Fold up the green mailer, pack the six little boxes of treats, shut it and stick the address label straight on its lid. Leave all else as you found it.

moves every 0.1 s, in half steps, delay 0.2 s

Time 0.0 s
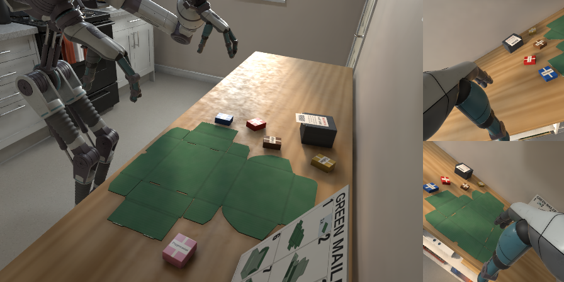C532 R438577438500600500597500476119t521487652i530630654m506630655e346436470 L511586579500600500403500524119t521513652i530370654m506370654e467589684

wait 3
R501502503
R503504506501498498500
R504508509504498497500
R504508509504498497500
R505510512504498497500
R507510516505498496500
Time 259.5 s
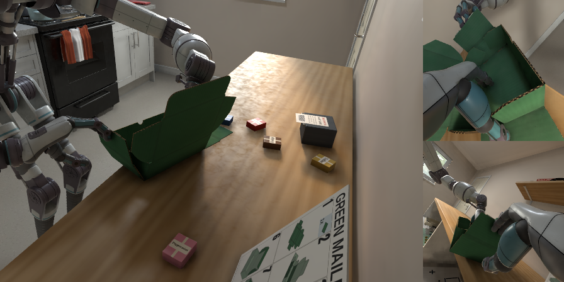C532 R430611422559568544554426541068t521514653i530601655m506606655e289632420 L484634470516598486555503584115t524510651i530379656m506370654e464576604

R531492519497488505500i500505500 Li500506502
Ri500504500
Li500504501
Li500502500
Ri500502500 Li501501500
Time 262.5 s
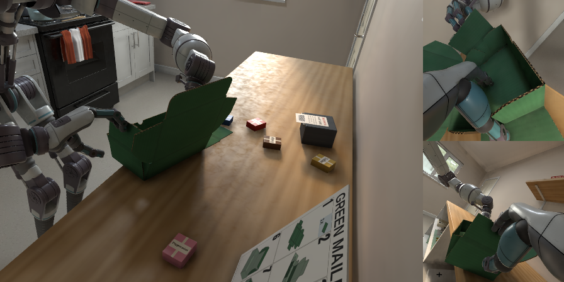C532 R437609426553571547553429547070t521513653i530603655m506604654e297630413 L484634470516598486555503584115t524510651i530379656m506370654e464576604

hold
Li501503500
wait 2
Li500506502
Li500507502
hold
Li500504501
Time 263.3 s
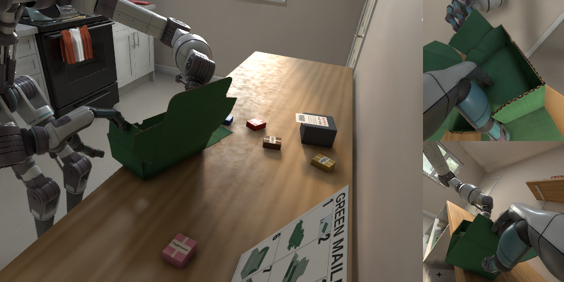C532 R437609426553571547553429547070t521513653i530603655m506604654e297630413 L484634470516598486555503584115t523510651i530379656m506370654e464576604

R505500503500498500500
R519500511499494502500 Li501503500
R534500521496490503500 Li501502500
R539504524495488504500
R538510526493490508500
R535516524492494510500i500502500
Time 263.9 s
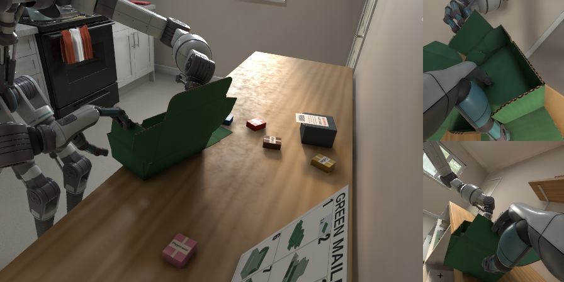C532 R441609430549572549551431551070t521513653i530603655m506604654e305629411 L484634470516598486555503584116t524510651i530379655m506370654e464576604

R529520523491496509500 Li501503501
R523524520490498510500 Li501504501
R521524516490500510500 Li501505501
R517526514488500509500i500499500
R515528510488500509500
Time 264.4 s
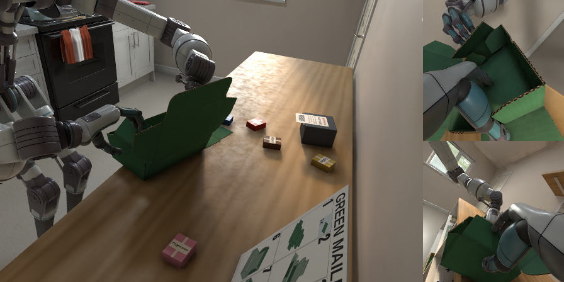C532 R448614436541579545553439559071t521513653i530604655m506603654e313627406 L484634470516598487555502584115t524510651i530379656m506370654e464576604

R510528508491500509500 Li500506501
R507528504491500509500
R505522503m499499501 Li500506502
Rm499498502 Li501507502
Li501504501
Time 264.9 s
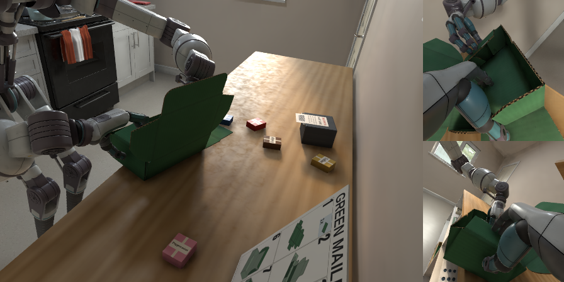C532 R449618437536585538556447564071t521513653i530604654m506605653e314625404 L484634470516598486555503584116t523511651i529379656m506370654e464576604

Ri500499500 Li501503500
Rm499497502 Li502502500
Rm499497503 Li502502500
Ri500499500m500496503 Li502503501
Li501504501
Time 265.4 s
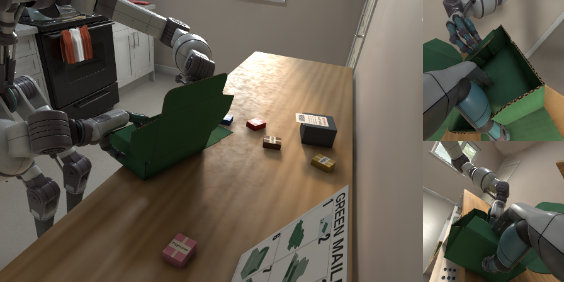C532 R449618437537585539556447563071t521513653i530604654m506605654e314626404 L484634470516598486555503584115t523510651i529379656m506370654e464576604

hold
Li502503501
hold
Rm499496502
Li502502500
hold
Li502501500
hold
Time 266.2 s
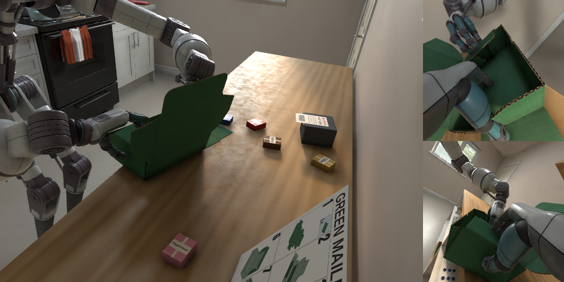C532 R449618437537584539556446563070t521513653i530603654m506604655e314626404 L484634470516598486555503584115t523510651i530379655m506370654e464576604

Li501502501
Li501503501
Li501504501
Li502503500
Rm500496501
Li502504501
Li501506502
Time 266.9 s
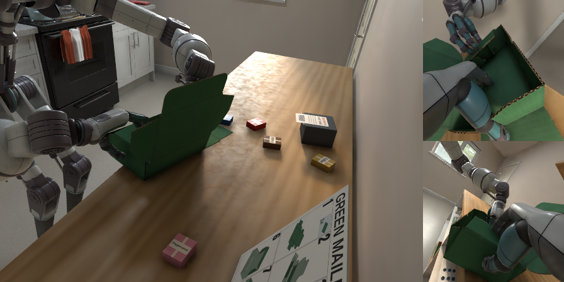C532 R449618437537584539556446563070t521513653i530603654m506604655e314626404 L484634470516598486555503584115t523510651i530379655m506370654e464576604

Li501507502
Li501505501
Li501504501
Li501503501
hold
hold
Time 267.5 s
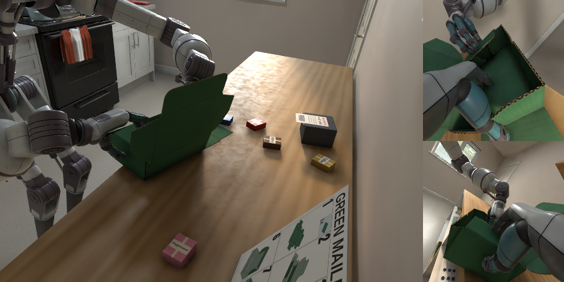C532 R449618437537584539556446563070t521513653i530603654m506603655e314626404 L484634470516598486555503584115t523510651i529379656m506370654e464576604

Li502502500
Li502501500
Li502500500
R505516503
R505512503
R507510504
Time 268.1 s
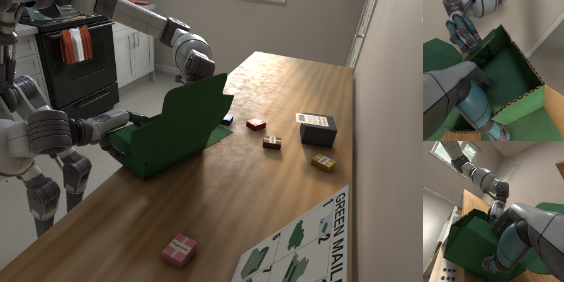C532 R449618437537584539556446563070t521513653i530603654m506603655e314626404 L484634470516598486555502584115t523510651i530379656m506370654e464576604

R505508503
Li501500500
Rm499499500
Rm499500500
hold
